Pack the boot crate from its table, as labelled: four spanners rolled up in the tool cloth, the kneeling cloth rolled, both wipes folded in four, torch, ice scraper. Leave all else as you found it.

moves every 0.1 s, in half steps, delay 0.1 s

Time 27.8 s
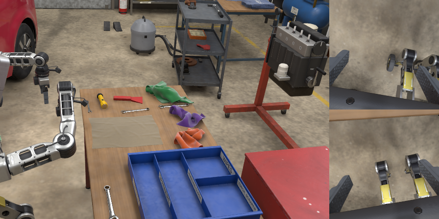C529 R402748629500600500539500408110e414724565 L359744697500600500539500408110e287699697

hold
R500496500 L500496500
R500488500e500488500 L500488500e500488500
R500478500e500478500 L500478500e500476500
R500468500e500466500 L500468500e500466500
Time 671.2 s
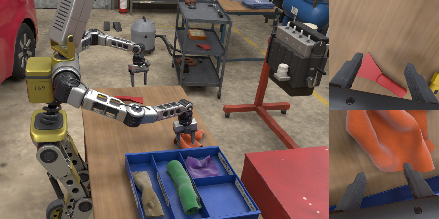C529 R545772648511599503597489522055e479709607 L480747758508599485411500454070e408689790

R501526498
R500526500499500502500
R500526500
R500524500
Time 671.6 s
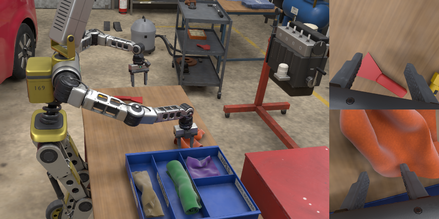C529 R545778648509600502597491522051e479711611 L480747758508599485411500454070e408689790

R500516500
R500506500500500500503
R500500500500500500503
R500500500500500500496
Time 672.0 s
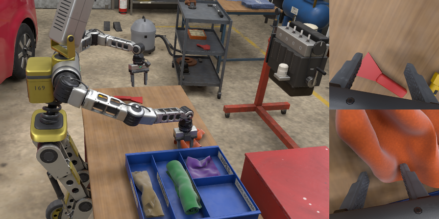C529 R545782648508600502597491522054e479712613 L480747758508599485411500454070e408689790

hold
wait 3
R500502500
R500504500
R500506500
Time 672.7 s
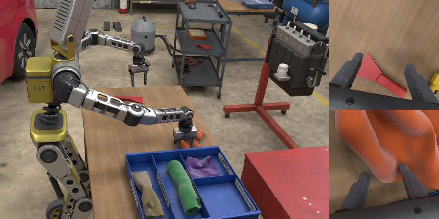C529 R545782648508600502597491522050e479712613 L480747758508599485411500454070e408689790

R500508500500500500493
hold
R500506500
hold
hold
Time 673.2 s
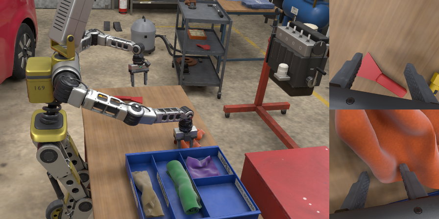C529 R545782648508600502597492522050e479712613 L480747758508599485411500454070e408689790

hold
hold
hold
R500504500500500500494
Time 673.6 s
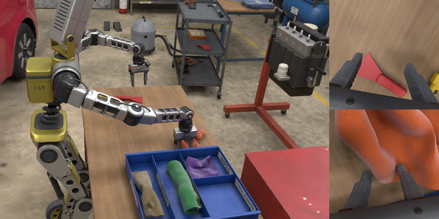C529 R545782648508600502597492522043e478712613 L480747758508599485411500454070e408689790

hold
hold
R503504500
R503504500501500498494
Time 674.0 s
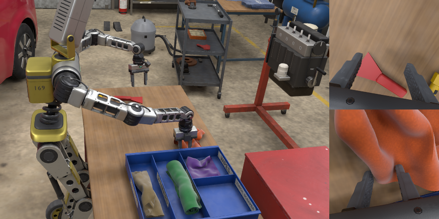C529 R545782648508600502597492522038e479712613 L480747758508599485411500454070e408689790

hold
R500506500
hold
hold
R500504500
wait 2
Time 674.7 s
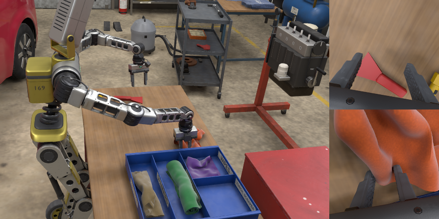C529 R545782648508600502597491522032e478712613 L480747758508599485411500454070e408689790

R500506500500500500490
R500506500500500500490
hold
R500504500500500500503
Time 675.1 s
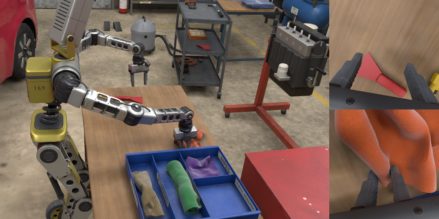C529 R545782648508600502597492522022e478712613 L480747758508599485411500454070e408689790

R500504500500500500496
R500504500500500500494
hold
R500506500
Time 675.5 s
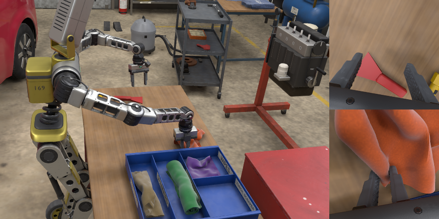C529 R545782648508600502597492522019e478712613 L480747758508599485411500454070e408689790

R500506500500500500492
R500504500500500500491
hold
R501504498500500500503
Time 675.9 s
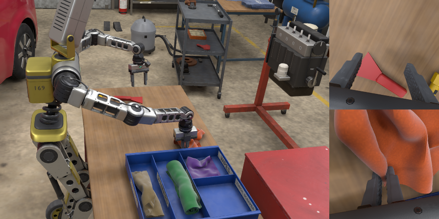C529 R545782648508600502597492522009e478712614 L480747758508599485411500454070e408689790

R501504498500500500497
R500506500
R500504500500500500505
hold
